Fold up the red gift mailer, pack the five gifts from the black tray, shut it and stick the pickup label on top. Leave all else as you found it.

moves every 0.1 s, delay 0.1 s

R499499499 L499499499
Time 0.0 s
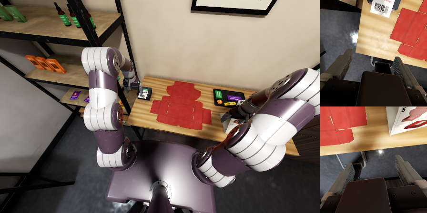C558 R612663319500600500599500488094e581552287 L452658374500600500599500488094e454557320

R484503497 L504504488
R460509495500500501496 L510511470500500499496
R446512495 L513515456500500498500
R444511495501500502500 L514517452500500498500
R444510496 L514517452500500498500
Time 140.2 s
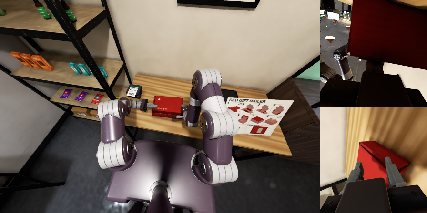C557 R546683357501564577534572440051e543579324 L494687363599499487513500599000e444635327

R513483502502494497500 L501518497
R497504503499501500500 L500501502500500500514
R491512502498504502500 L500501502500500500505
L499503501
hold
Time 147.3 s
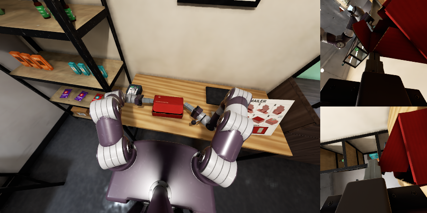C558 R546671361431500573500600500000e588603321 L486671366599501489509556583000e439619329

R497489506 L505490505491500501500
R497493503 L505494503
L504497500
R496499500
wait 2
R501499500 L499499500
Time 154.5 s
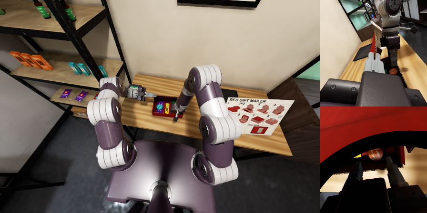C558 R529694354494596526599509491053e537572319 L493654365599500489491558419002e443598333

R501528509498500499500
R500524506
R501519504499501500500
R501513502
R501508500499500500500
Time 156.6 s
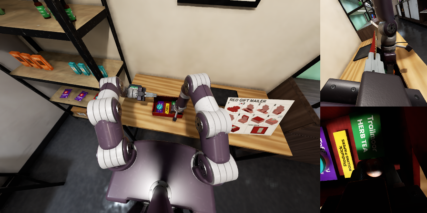C558 R530708362494595530599509491049e537586325 L493654365599500489491558419002e443598333

hold
R501497499
R500486495501500500500
R499473490502500501500
R499462485 L501499499
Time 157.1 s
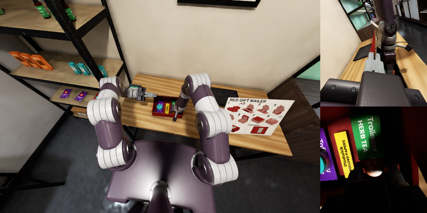C558 R530704361494595532599510491053e537581322 L493654365599500489491558419002e443598333

R500458480502500501500
R501464477505500501500
R502474477507500502500
R502486485
hold
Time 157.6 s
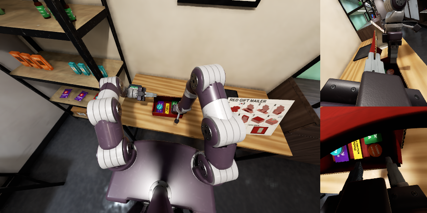C558 R530686350491591540599513492053e538565312 L493654365599500489491558419002e443598333

R501499499500500500500
hold
hold
R514496492504510506503
R527492485508520513497 L500500499501500500500
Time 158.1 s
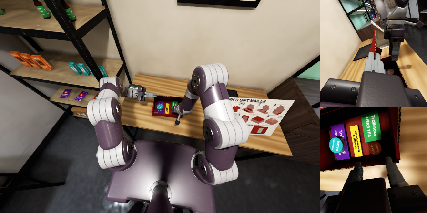C558 R531686350491591541599514490053e538565312 L493654365599500489491558419002e443598333

R532490483510524516500 L501502497505499500500
R531491486510525516497 L501504496510499499500
R527491496510525516500 L501507492516499498500
R523490508510525516500 L500511489522499498500
R519489518510525515500 L499516486530499497500
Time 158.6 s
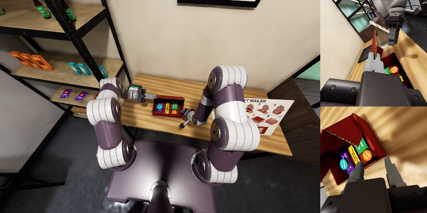C558 R547680346489577562573549452049e554566311 L493657362600500490493576435002e442599332

R517489524510524515500 L499521485540500496500
R517490527511524515500 L498525486549500495500
R517491525510523514503 L497526487554500494500
R511494515506514509500 L499527490555500494500
R502497505503505503496 L500528493556500494500
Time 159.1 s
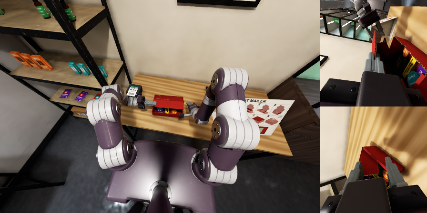C558 R555676358499565576536571440052e556569313 L492669356600500490501600509002e441607329

R492502500501501500500 L501526496555500494500
R485505500 L500523499553499494500
R483507501 L500518502546499495500
R485508501 L500512505537500496500
R488509500 L500509503527500497500
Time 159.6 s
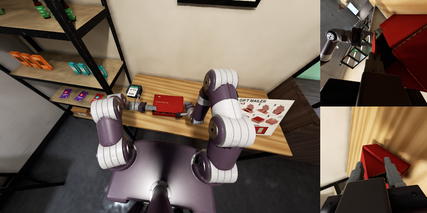C558 R549679359500564577534572440048e549573315 L492682356599500490509546588002e442623327

R491508499 L501508500518500498500
R493508499 L501508498513499499500
R495507499e497506504 L500508497508500499500e501512494
R498507499e497508508 L500508497502500499500
R501507498 L500506496498500500500
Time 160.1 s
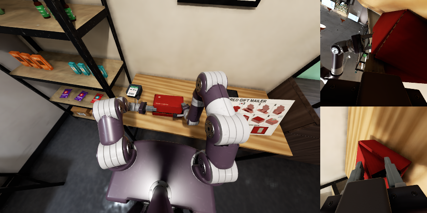C558 R545683359499564577535572440048e546576317 L492686356600500490509527596002e442627326

R501508499 L500503496
R501509498 L499502495499500500515
L499500495500501500508
R502506497498500500497
hold
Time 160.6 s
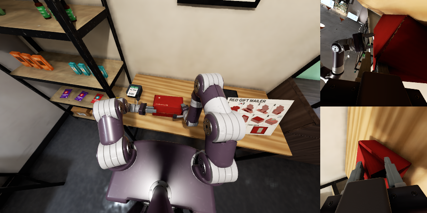C557 R545686360499563578534573441048e545581321 L492688355600500491509528595010e442629326

R502504498498500499490 L498501500
L488499501
R502506496498501499507 L477498502
L470498502
L472497502
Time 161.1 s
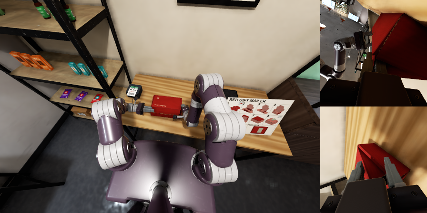C558 R545687359499564577534573440047e545581320 L484687355600501490509529595010e437630325

L484497500
hold
hold
L501499499
hold
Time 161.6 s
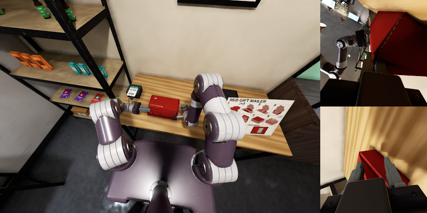C558 R545687359500564577535572440047e545581320 L480687356600500490509529595010e435630324

hold
R494493488500505500500
R487487479500509500500
R481489485500507500500
R481495496 L500499499
R485499502
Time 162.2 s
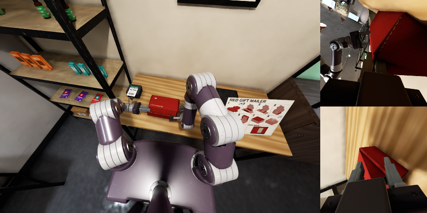C558 R541683354506564576529572437047e535578316 L480687356600500490509529595010e435631325

R490501502
R495504500
R499506499
R501507499
R501506499
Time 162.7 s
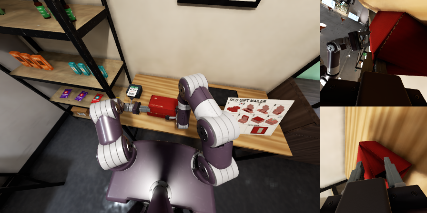C558 R536685355507564576529572437047e530580316 L480687356600500490509529595010e435631324

R501503499
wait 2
R500501499
hold
R499498500
R499495500
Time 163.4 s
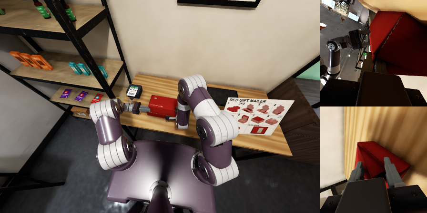C558 R536686355507564576529572437047e529581317 L480687356600500490509529595010e435631325

R498495500
R498497499
R499500499
R500503499
R501504498
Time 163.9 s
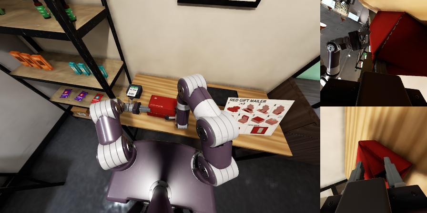C558 R535686355507564576529572437047e529580316 L480687356600500490509529595010e435631324

R501504498
R501504498
hold
L498499500
L494499501
L489498502
